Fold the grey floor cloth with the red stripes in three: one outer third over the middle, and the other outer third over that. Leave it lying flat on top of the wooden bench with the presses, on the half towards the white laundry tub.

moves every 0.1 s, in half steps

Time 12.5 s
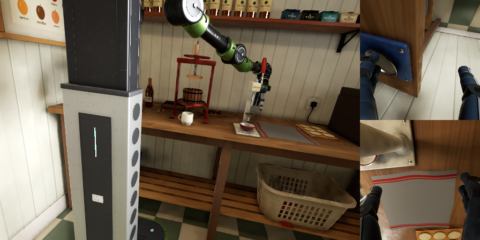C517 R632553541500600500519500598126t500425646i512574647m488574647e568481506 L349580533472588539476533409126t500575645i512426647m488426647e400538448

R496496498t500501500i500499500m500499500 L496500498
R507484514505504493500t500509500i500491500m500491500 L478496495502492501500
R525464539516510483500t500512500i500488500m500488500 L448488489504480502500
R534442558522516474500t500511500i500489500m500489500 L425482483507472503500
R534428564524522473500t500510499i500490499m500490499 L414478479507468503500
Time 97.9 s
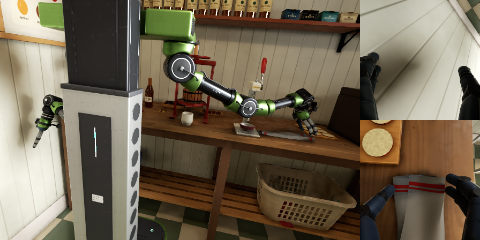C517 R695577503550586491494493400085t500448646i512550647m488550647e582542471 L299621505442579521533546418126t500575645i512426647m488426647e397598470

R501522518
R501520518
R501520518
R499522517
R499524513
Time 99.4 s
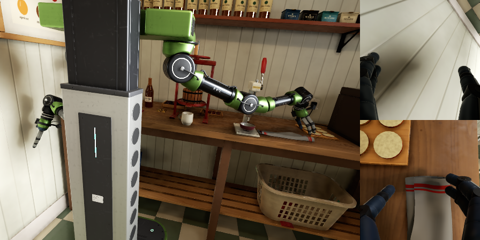C517 R695575507550586491494493400085t500448646i512550647m488550647e583538474 L299622505442579521533546418126t500575645i512426647m488426647e397598470

hold
hold
R491476485504500500500
R486456472508498501500
R483444463511498500500
R481442457513498501500
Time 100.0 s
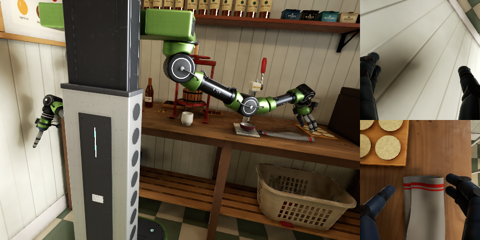C517 R694569504550586495495497400085t500448646i512550647m488551647e583541471 L299621505442579521533546418126t500575645i512426647m488426647e397598470

R475438442516498503500
R466434422522498505500
R458434404524498506500
R453442395526498505500
R456458403522498505500
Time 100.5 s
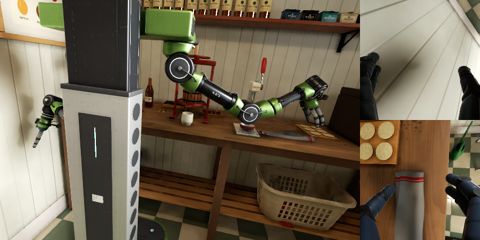C517 R687556489548587507496511401085t500448646i512550647m488551647e582547459 L299621505442579521533546418126t500575645i512426647m488426647e397598470

R461474418518498503500
R466482431516498504500
R470486437514498504500
R479490456
R490494478
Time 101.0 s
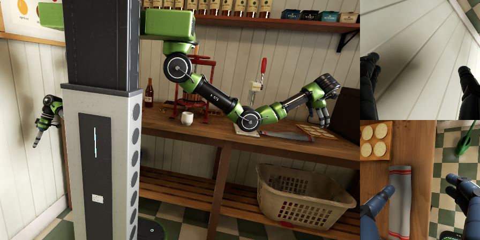C517 R679551472546586520497525403085t500448646i512550647m488551647e579552448 L299621505442579521533546418126t500575645i512426647m488426647e397598470

hold
hold
hold
hold
hold
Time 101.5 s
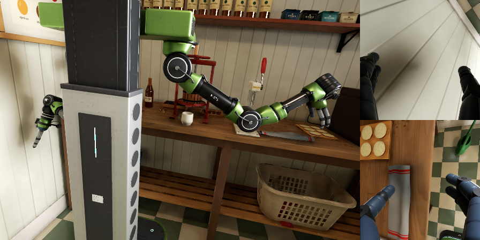C517 R679551471546587521497525403085t500448646i512550647m488551647e579552447 L299621505442579521533546418126t500575645i512426647m488426647e397598470

hold
hold
hold
hold
hold
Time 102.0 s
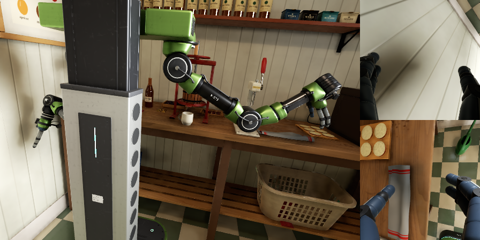C517 R679551471546587521497525403085t500448646i512550647m488551647e579551447 L299621505442579521533546418126t500575645i512426647m488426647e397598470

done
